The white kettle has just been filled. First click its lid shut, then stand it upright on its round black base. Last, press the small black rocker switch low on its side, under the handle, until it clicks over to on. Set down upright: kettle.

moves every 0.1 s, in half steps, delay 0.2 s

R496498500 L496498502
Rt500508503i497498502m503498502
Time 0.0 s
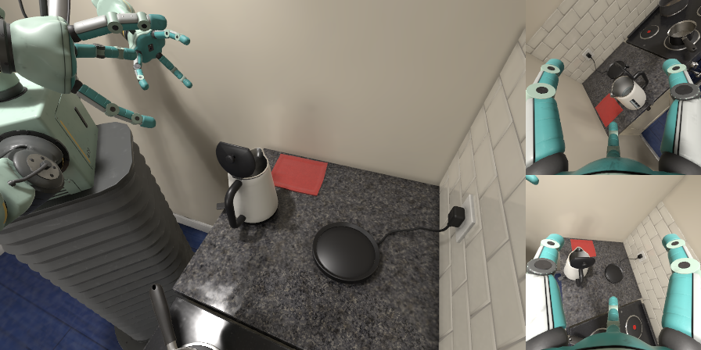C545 R449542355573545551558498419142t500418647i571541647m429541647e397539260 L436571419566542438430505429142t500582647i571459647m429459647e350516499

Rt500537510i482492507m517490507
Rt500569507i462482510m536479510
Rt500591489i451476507m547472507
Rt500579476i456478502m543475502 L497498499
Rt500546478i473486499m526484499
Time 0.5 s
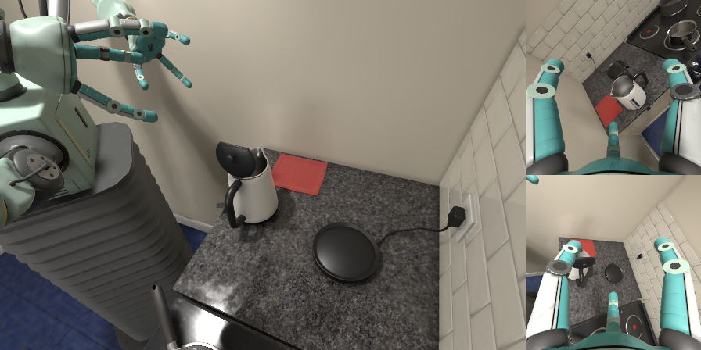C545 R449542355573545551558498419082t500467657i548530655m451528655e397540260 L436571419566542438430505429142t500582647i571459647m429459647e350516500

Rt500518488i494497500m506496500
Rt500505496i498499499m502499499
Rt500494504i496496492m504498492
Rt500485509i495493474m507497474
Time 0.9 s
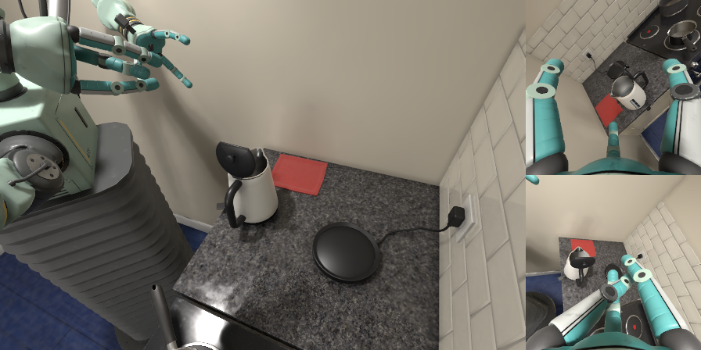C545 R449542355573545551558498419033t500529634i517514656m481510656e397540260 L436571419566542438430505429142t500582647i571459647m429459647e350516499

Rt500477511i501496458m501500458
Rt500478509i506501462m495503462
Rt500480509i505504475
Rt500489505i502503492m498503492
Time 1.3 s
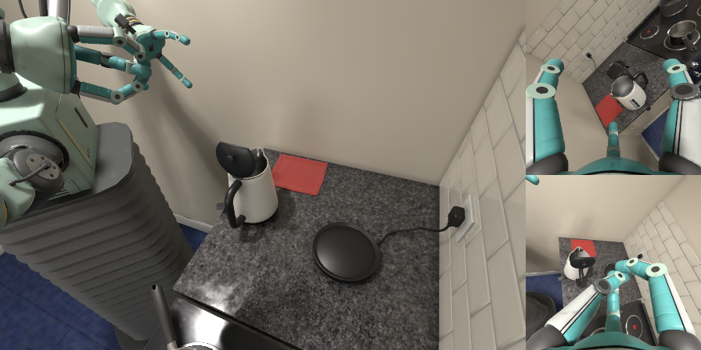C545 R449542355573545551558498419014t500521638i511506634m489505634e397540260 L436571419566542438430505429142t500582647i571459647m429459647e350516499

Rt500495501i502501497m498502497
Rm499501498
hold
R500498496
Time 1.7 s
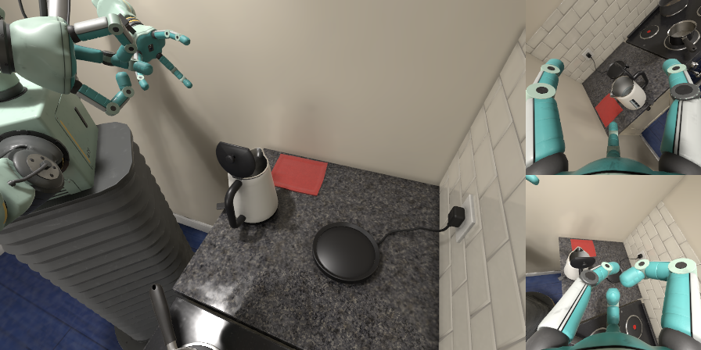C545 R449542355573545551558498419010t500502646i516509610m484509610e397539260 L436571419566542438430505429142t500582647i571459647m429459647e350516499

R503498489503502501500
R508500480504504503500
R510502472506506503500e500526487
R515506463506508503500e500534482
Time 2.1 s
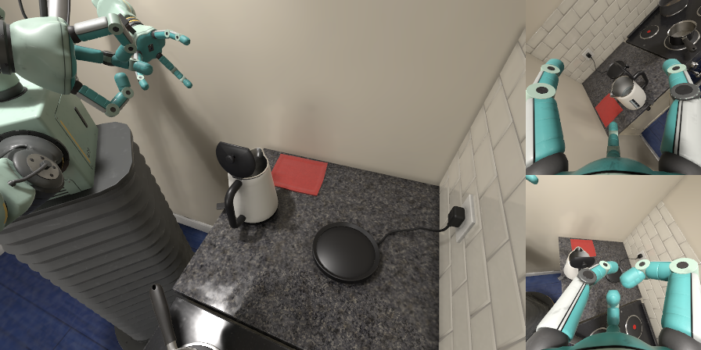C545 R449542354573545551558499418010t500500646i516509609m483509608e398541259 L436571419566542438430505429142t500582647i571459647m429459647e350516499

R518510457507508505500e501544479
R521516453508508507500e507552478
R523522450509506509500e513564477
R526528450508506512500e518568477
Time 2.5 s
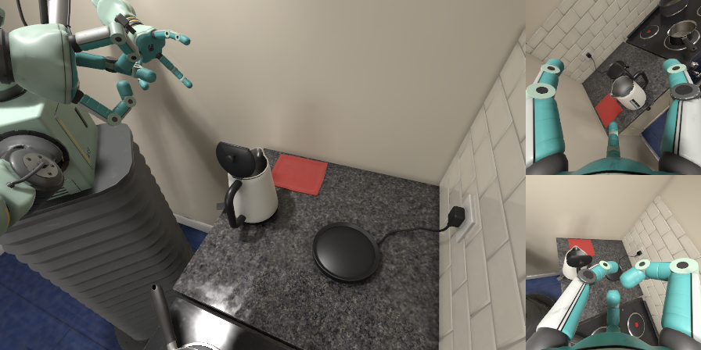C545 R452544348574545550554504416010t500500646i516509609m483509608e398548256 L436571419566542438430505429142t500582647i571459647m429459647e350516499

R528534454509504513500e527572483
R532540461508502516500e534574487
R532546470508498516500e542576494
R531552482505494518500e555576501
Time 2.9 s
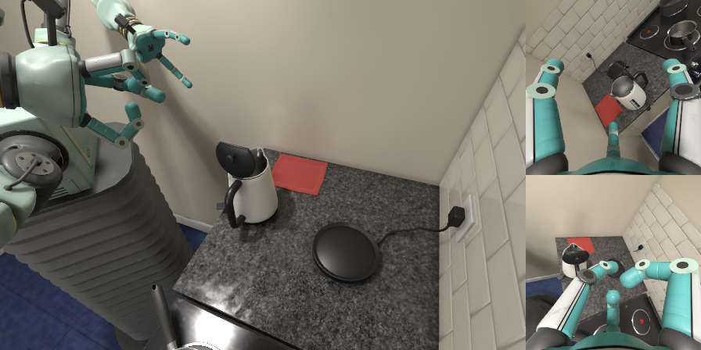C545 R457549340572547551552512415010t500500646i516509609m483509608e402561252 L436571419566542438430505429142t500582647i571459647m429459647e350516499

R529556496502490517500e559572505 L496496502
R528556510500486518500e569564516
R526556525498482517500e575558524
R523554540492478515500e585548535 Le501500502
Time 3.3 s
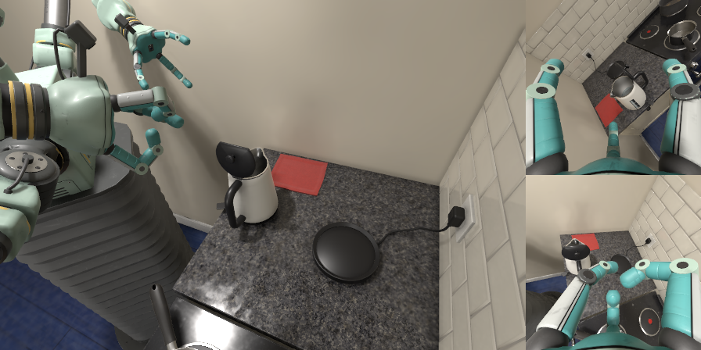C545 R462557337567551554553519417010t500500646i516509609m483509608e409571252 L436571419566542438430505429142t500582647i571459647m429459647e350516499

R520552551488476515500e589538546
R514546562484472513500e597526556
R509542574479470511500e600510563 Le503500501
R504534577474468507500e593494567
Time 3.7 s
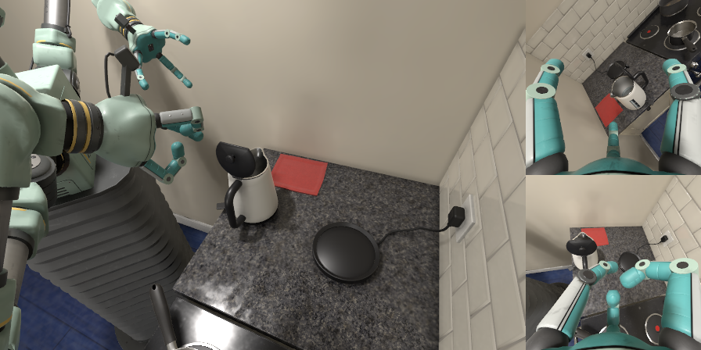C545 R467567343553559560561522424010t500500646i516509609m483509608e426580259 L436571419566542438430505429142t500582647i571459647m429459647e350516499

R498528578471470504500e588478569
R494522575469470500500e580468571
R490516573466472500500e574456574
R488512567465474498500e563444573
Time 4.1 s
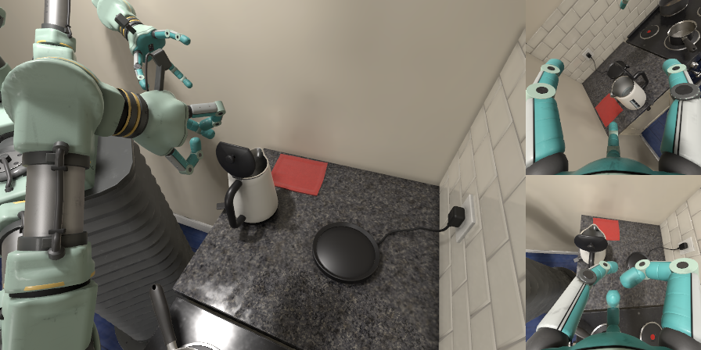C545 R468574355540570559573515433010t500500646i516509609m483509608e441578270 L436571419566542438430505429142t500582647i571459647m429459647e350516499

R487508558464476496500e553438572
R486506550463480494500e543436566
R486504543464482492500e534436561
R486500534464486492500e526434559
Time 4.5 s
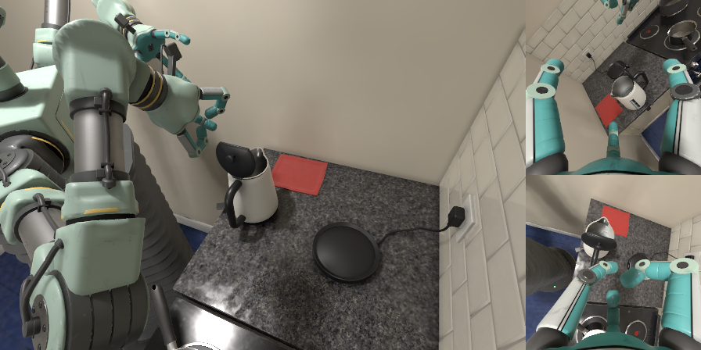C545 R466577366532581549582502443010t500500646i516509609m483509608e450569282 L436571419566542438430505429142t500582647i571459647m429459647e350515499

R490498528466488491500e519436553
R490496521470492491500e513444547
R492494515473494491500e509450538
R492494511478496493500e504456534
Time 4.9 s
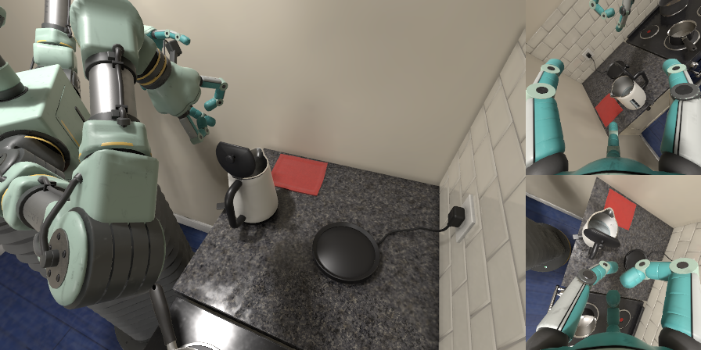C545 R465578371532587536586489451010t500500646i516509609m483509608e453560289 L436571419566542438430505429142t500582647i571459647m429459647e350515499

R495494507481496494500e501462529
R496496505487498496500
R496496502
hold
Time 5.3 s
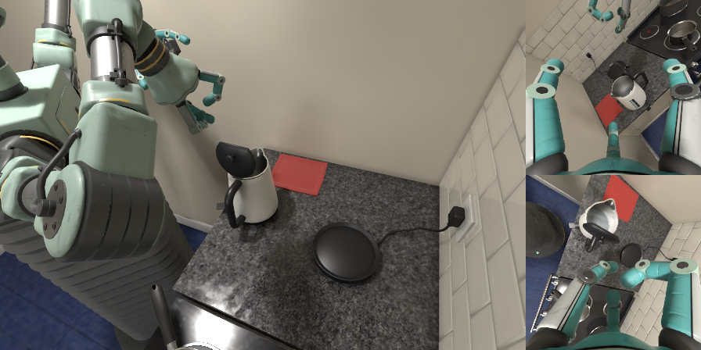C545 R464577373535590524587478456010t500500646i516509609m483509608e454551295 L436571419566542438430505429142t500582647i571459647m429459647e350515499

hold
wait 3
R494496501
R494494501
hold
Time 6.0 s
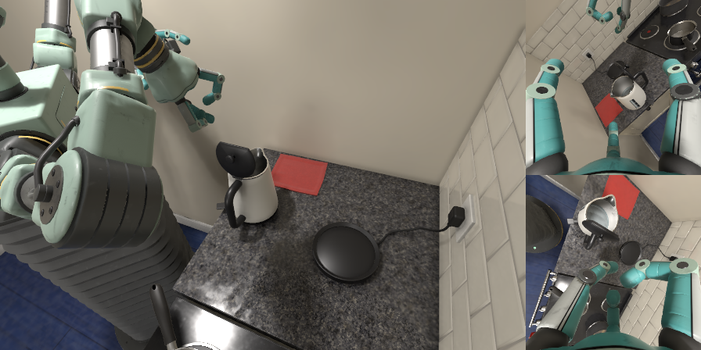C545 R464577373536591522587476457010t500500646i516509609m483509608e454550296 L436571419566542438430505429142t500582647i571459647m429459647e350515499

hold
hold
R497514499
R496532497
R496566497
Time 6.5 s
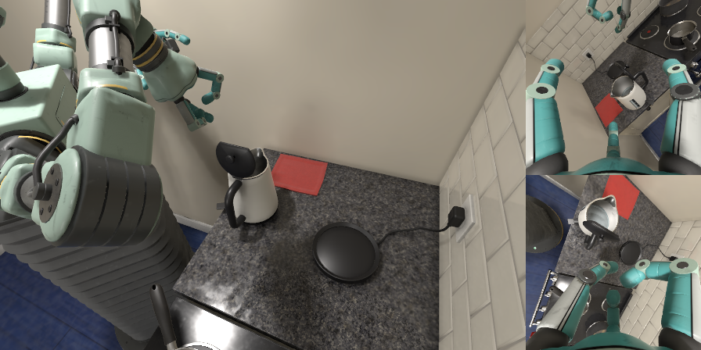C545 R464577373536591522587476457010t500500646i516509609m483509608e454550296 L436571419566542438430505429142t500582647i571459647m429459647e350515499

R496594497
R497614499
R501620502
R506606515
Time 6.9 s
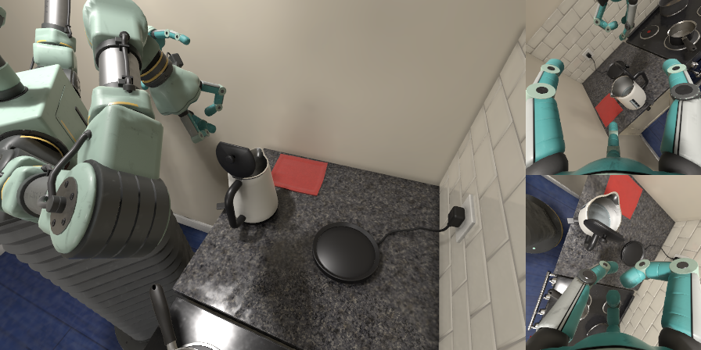C545 R464588373536591522587476457010t500500646i516509609m483509608e456558294 L436571419566542438430505429142t500582647i571459647m429459647e350515499

R511586530
R519556549
R525538566499498498500
R531528576
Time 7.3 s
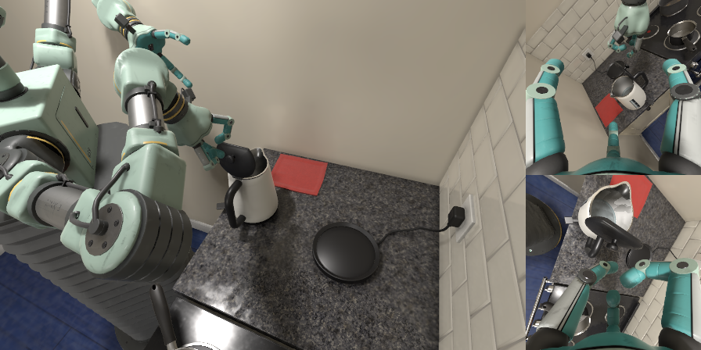C545 R466605375536591522587476457010t500500646i516509609m483509608e459567297 L436571419566542438430505429142t500582647i571459647m429459647e350515499

R533532582t500499501
R533540577
R531546572
R525548557
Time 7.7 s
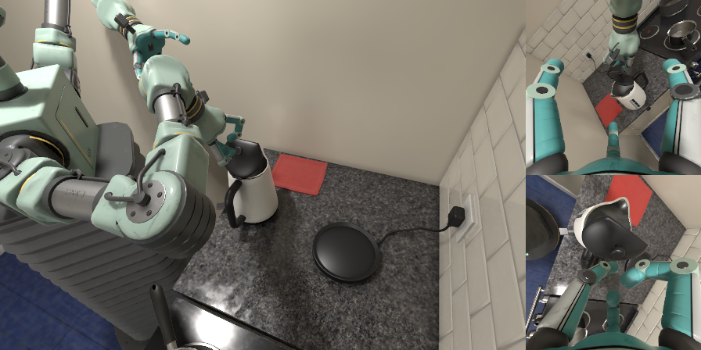C545 R470611386536591522587476458010t500500646i516509609m483509608e464568306 L436571419566542438430505429142t500582647i571459647m429459647e350515499

R519546544
R510540528
R504532516
R501522506
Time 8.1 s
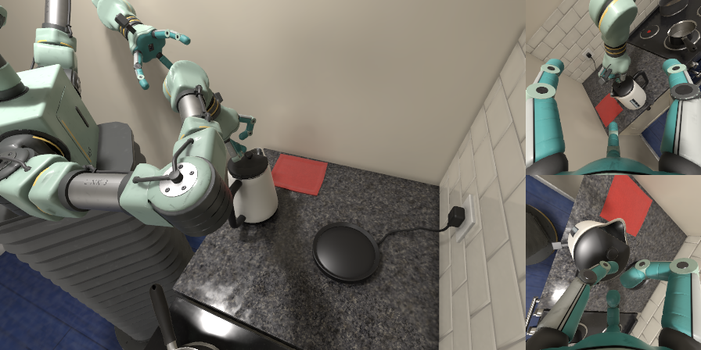C545 R476619397536591522587476457009t500500647i516509609m483509608e468574317 L436571420566542438430505429142t500582647i571459647m429459647e350515499

R498514501
R499504498
R500492496497502504500t500496502
R502478495493502508500t500495503
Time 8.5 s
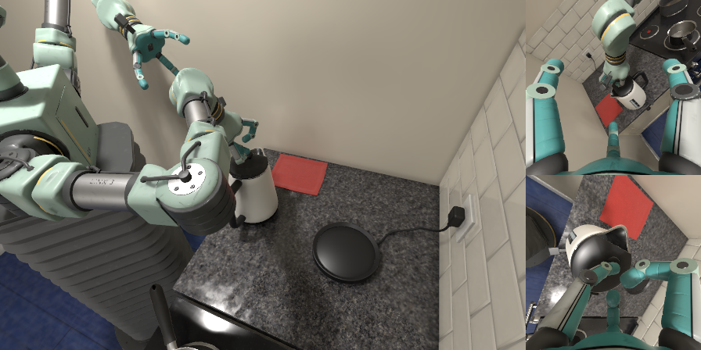C545 R476623399537590522587475458011t500503645i516509609m483509608e468575317 L435571419566542438430505429142t500582647i571459647m429459647e350515499

R499464494487502514500t500495503
R499454494479504520500
R496452493473504525500t500501500
R498458492469504527500
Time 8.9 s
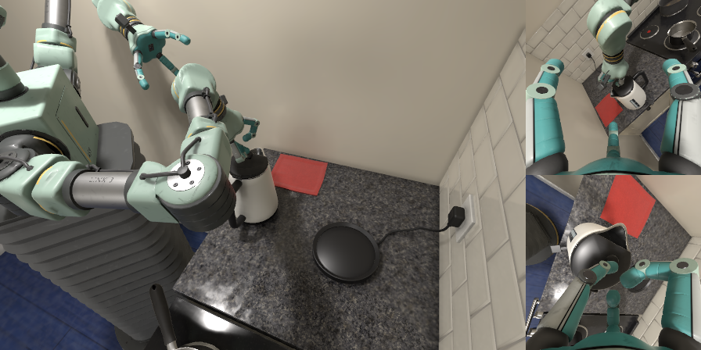C545 R476620398532593518588478458010t500499647i516509609m483509608e468571320 L436571419566542438430505429142t500582647i571459647m429459647e350515499

R498462492470504529500
R498470492474504525500
R497476495482504518500
R497486495489502510500
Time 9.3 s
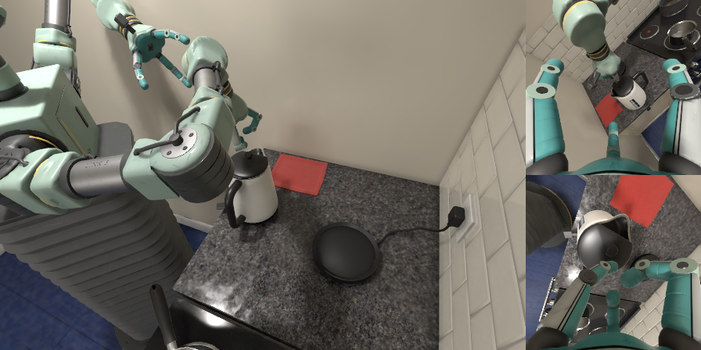C545 R476614397519598503590483459010t500500647i516509609m483509608e468564325 L435571419566542438430505429142t500582647i571459647m429459647e350515499

hold
hold
hold
hold
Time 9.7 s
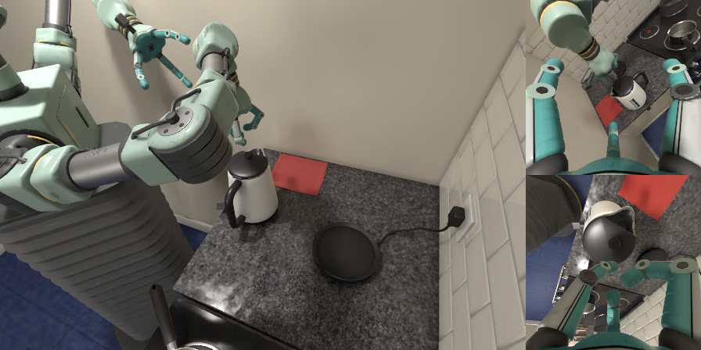C545 R476611396511599495590488459009t500500647i516509609m483509608e467560329 L436571420566542438430505429142t500582647i571459647m429459647e350515499

hold
hold
hold
R499500498
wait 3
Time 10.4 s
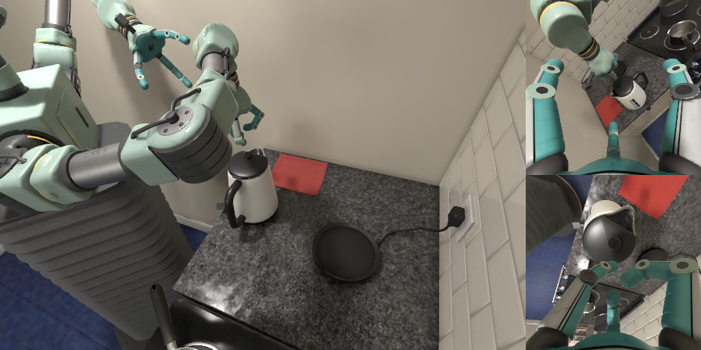C545 R476612396511599494590488459009t500500647i516509609m483509608e467560329 L436571420566542438430505429142t500582647i571459647m429459647e350515499

Rt500499500m500500501
Rt500483505i506503512m494503512
Rt500446506i529517531m471517531
Rt500418495i561536528m439535528
Rt500414477i570541508m430541508
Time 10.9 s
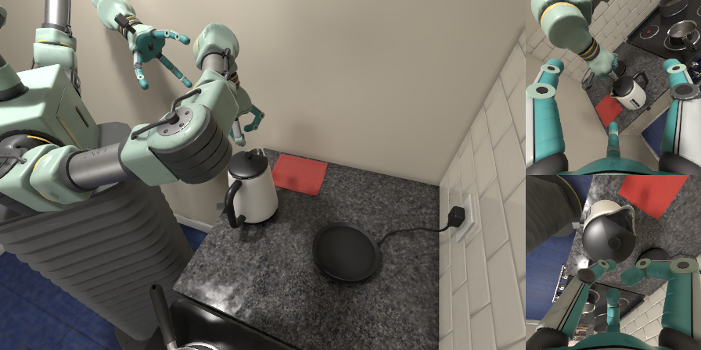C545 R476612396511599495590488459032t500481652i523513623m477513622e467560329 L436571420566542438430505429142t500582647i571459647m429459647e350515499

Rt500443476i551529492m450529492
Rt500470480i527515486m474516486
Rm490506493
Rt500495496
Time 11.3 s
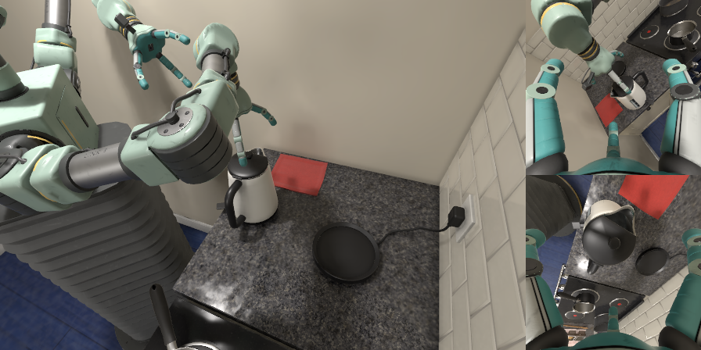C545 R476612396511599495590488459142t500395631i591553632m409552632e467560329 L436571420566542438430505429142t500582647i571459647m429459647e350515499

Rt500504504i496498503m505497504
R497506499t500505505m505497503
R497516499t500505504
R497534499t500506505i496498502m504498502
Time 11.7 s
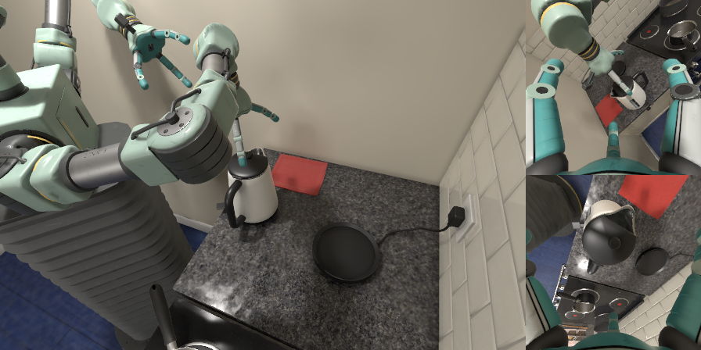C545 R476612396511599495590488459142t500395631i592553631m409553632e467560329 L436571420566542438430505429142t500582647i571459647m429459647e350515499

R499548498t500506505i496498502m505497503e510542502
R499566498i496498502m505497503
R497576499t500505504i496497503m505497504
R497580499t500505504i496497504
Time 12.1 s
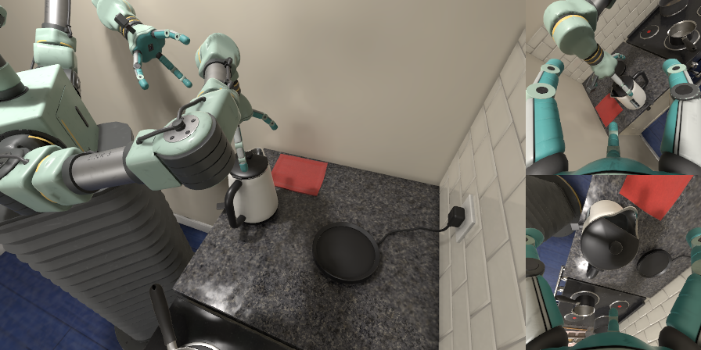C545 R476619396511599494590488459142t500402636i587551634m414550635e469565329 L436571420566542438430505429142t500582647i571459647m429459647e350515499

R496576500t500506504i496497504m502498503
R497566499t500506504i496498504m503498503
R497554499t500505503i495497504m504498503
R497540499t500504502i494497504m505497503
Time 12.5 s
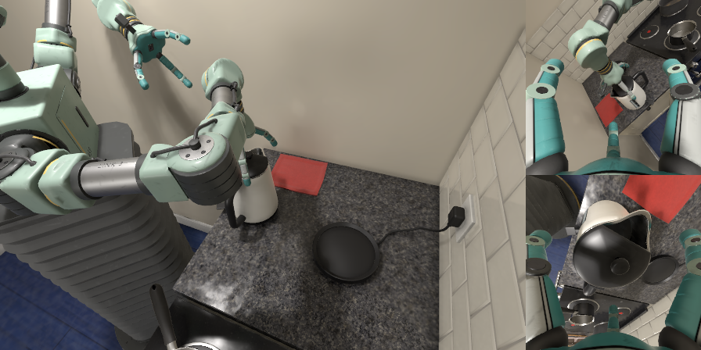C545 R476631396511599494590488458142t500407640i584548638m417548638e470572329 L436571420566542438430505429142t500582647i571459647m429459647e350515499

R497528499t500504502i494497504m504498503
R497516499i495497504m503498503
Ri496498503m502499502
Rt500501501i495497503m504498503
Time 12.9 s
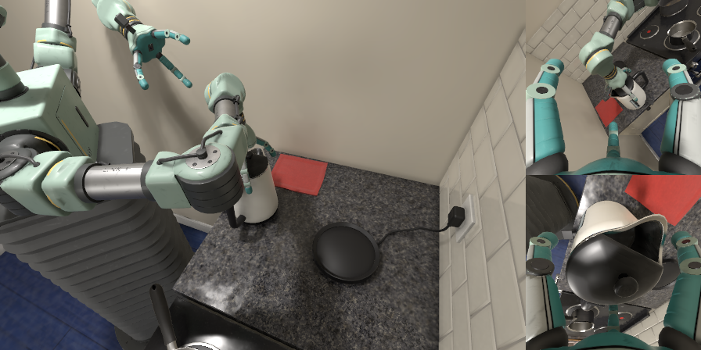C545 R476638396511599494590488459142t500413644i577544643m422545642e470578329 L436571419566542438430505429142t500582647i571459647m429459647e350515499

Rt500502501i494497503m505497503
Rt500503502i495497502m505497503
Rt500503502i496498501m505497502
Rt500503502i495497501m504497502
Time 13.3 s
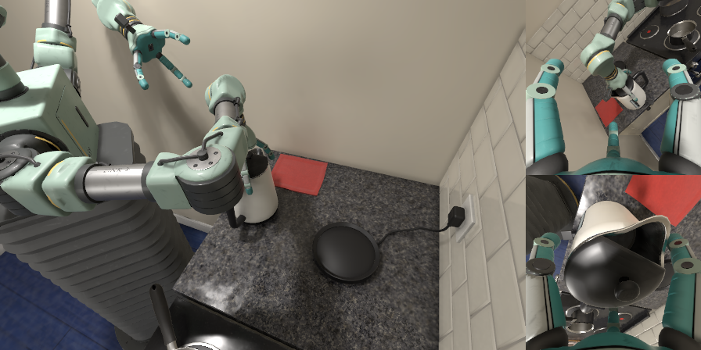C545 R476639396511599495590488459142t500415645i572542646m426543645e470578329 L436571420566542438430505429142t500582647i571459647m429459647e350515499

Rt500504501i495497500m503498501
Rt500505500m505497500
Rt500504500i496498500
Rt500504500i496498500m504498500
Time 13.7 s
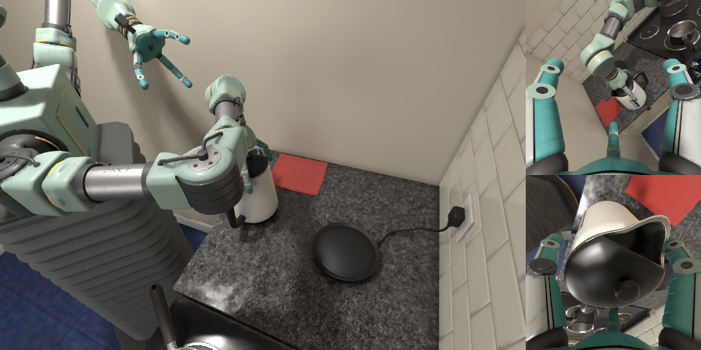C545 R476639396511599495590488459140t500420647i565537647m432539647e470578329 L436571420566542438430505429142t500582647i571459647m429459647e350515499

Rt500504500i496498500m504498500
Rt500504500i496498500m505497500
Rt500504500i496498500
Rt500503500i496498500m504498500
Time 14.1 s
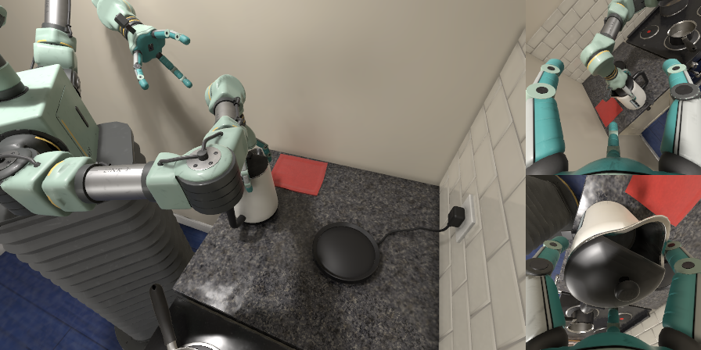C545 R476639396511599495590488459130t500425647i561535647m436537647e470578329 L436571420566542438430505429142t500582647i571459647m429459647e350515499

Rt500503500i501500500m504498500
Rt500503500m504498500
Rt500504500m504497500
Rt500504500m504497500
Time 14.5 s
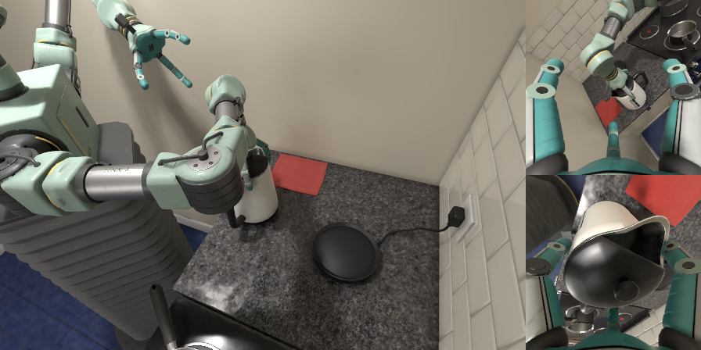C545 R476639396511599495590488459122t500430647i560535647m442533647e470578329 L436571420566542438430505429142t500582647i571459647m429459647e350515499

Rt500502500m504497500
Rt500506501i491495502m509495501
Rt500522501i471483501m528484499
Rt500537498i454473494m544474491
Rt500541496i450471490m549472487
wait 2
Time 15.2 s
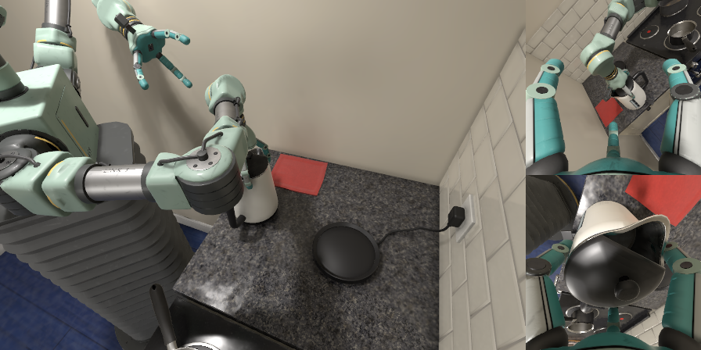C545 R476639396511599495590488459114t500434647i557534647m446531647e470578329 L436571419566542438430505429142t500582647i571459647m429459647e350515499

Ri452471491m548471488
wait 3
R497496499
R497492499
R497488499
R497482499
R497474499
R497464499
R496452500
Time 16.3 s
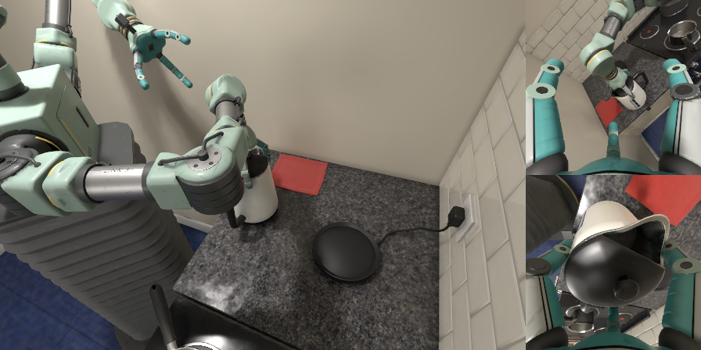C545 R476638396511599494590488459114t500433647i558533647m447531647e470578329 L436571420566542438430505429142t500582647i571459647m429459647e350515499

R496444500m546471487
R496430500
R496428502
R496436502e497474508
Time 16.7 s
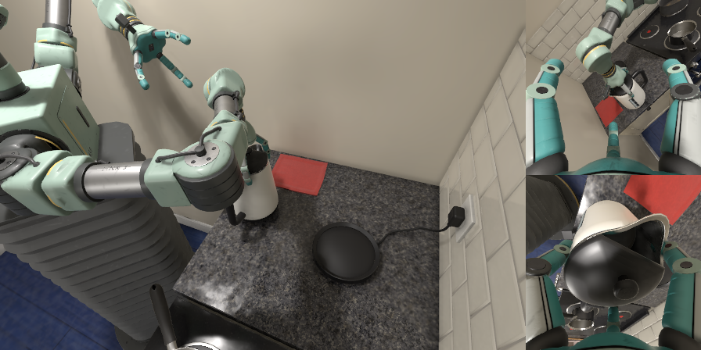C545 R476633396511599495590488459114t500433647i558533647m447530647e470573328 L436571419566542438430505429142t500582647i571459647m429459647e350515499

R496452500e498486505
Re499492503
hold
R497486499
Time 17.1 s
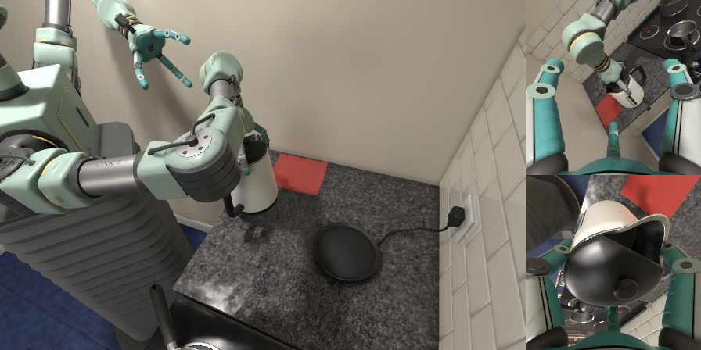C545 R476624396511599495590488459114t500433647i558533647m447530647e469570329 L436571420566542438430505429142t500582647i571459647m429459647e349515499

hold
hold
R496488500
hold
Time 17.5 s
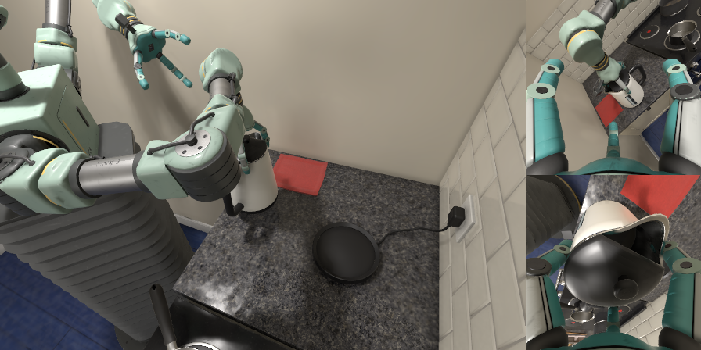C545 R476624396511599495590488459114t500433647i558533647m447530647e469569329 L436571419566542438430505429142t500582647i571459647m429459647e350515499

hold
R494486501
Rm546470487
hold
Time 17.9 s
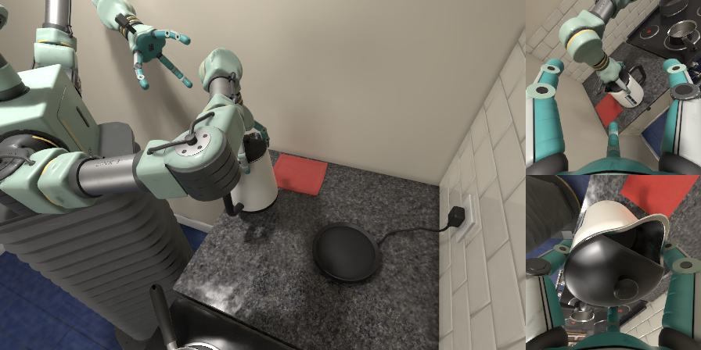C545 R476624396511599495590488459114t500433647i558533647m447530647e469569329 L436571419566542438430505429142t500582647i571459647m429459647e350515499

hold
hold
R502490495
R511490487498502501500
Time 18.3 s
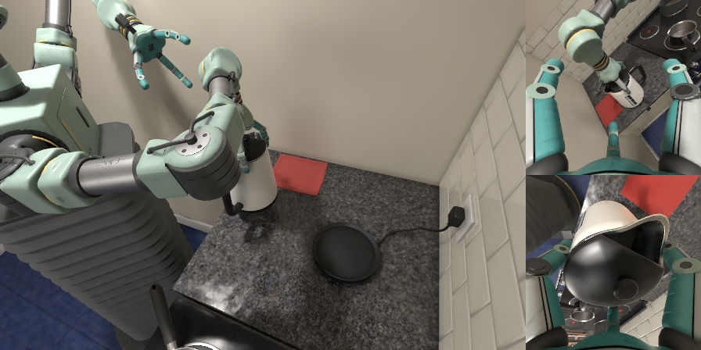C545 R476623396511599495590488459114t500433647i558533647m446530647e469569329 L436571419566542438430505429142t500582647i571459647m429459647e350515499

R527490477498504501500t500541496i453471491
R542490467498506501500
R557490454500508500500
R571492445500510500500
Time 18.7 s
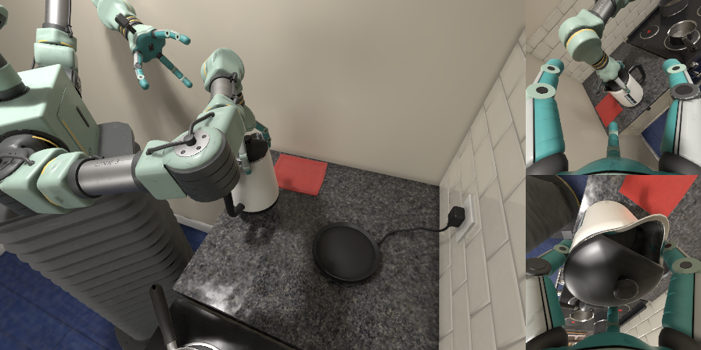C545 R479624394511599495590488457114t500433647i558532647m446530647e469569326 L436571420566542438430505429142t500582647i571459647m429459647e350515499

R580492438499510498500
R588492434499510498500
R589492433497510499500
R589492433497510499500
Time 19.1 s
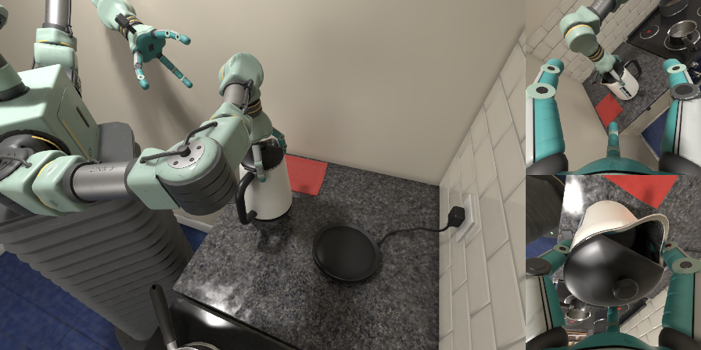C545 R491624385511599494587488453114t500433647i558532647m447530647e468569319 L436571419566542438430505429142t500582647i571459647m429459647e350515499

R589492433499510498500
R589490433499512498500
R591490432499512498500
R591490432499512498500m545470487
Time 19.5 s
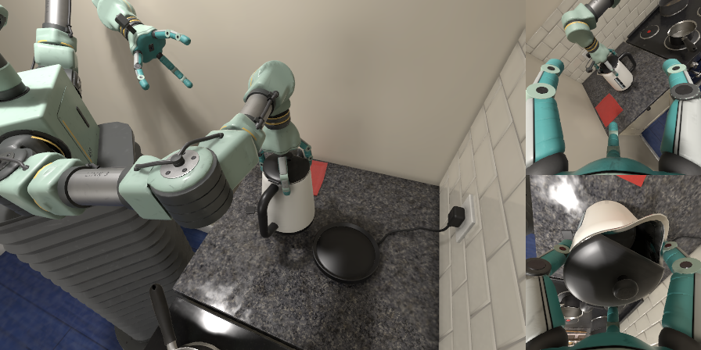C545 R505625376510599493585488449114t500433647i558532647m447530647e467569316 L436571419566542438430505429142t500582647i571459647m429459647e349515499

R590490435499510498500
R589492436497510499500
R587490437497510499500
R581490440497510499500
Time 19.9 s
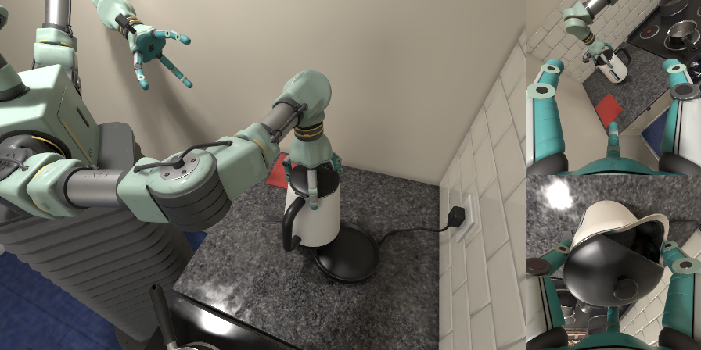C545 R521625364510599493581488443114t500433647i558532648m446530647e467569316 L436571419566542438430505429142t500582647i571459647m429459647e349515499

R570490448499508498500
R557490457499508498500
R540490468
R525488478i454470491
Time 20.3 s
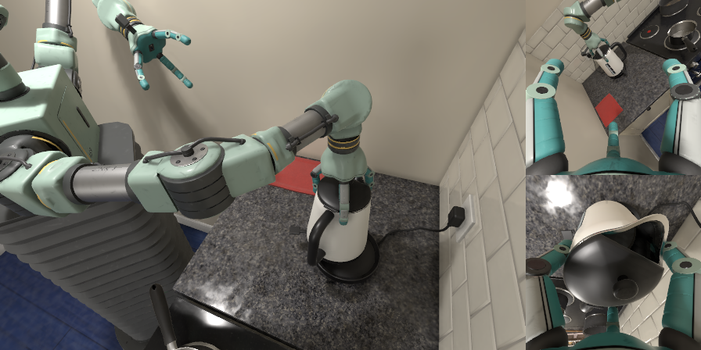C545 R537626353509599492578488438114t500433647i558532648m446530647e469570324 L436571419566542438430505429142t500582647i571459647m429459647e349515499

R511486490497502499500
hold
hold
hold
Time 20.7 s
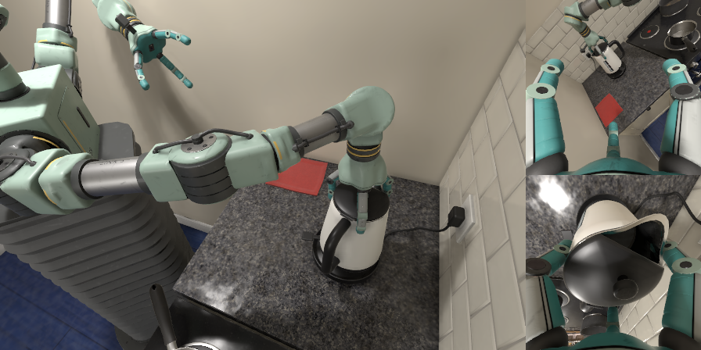C545 R543626349509599492576488436114t500433647i558532648m446530647e470571330 L436571419566542438430505429142t500582647i571459647m429459647e349515499

hold
hold
R489488501
R485488501
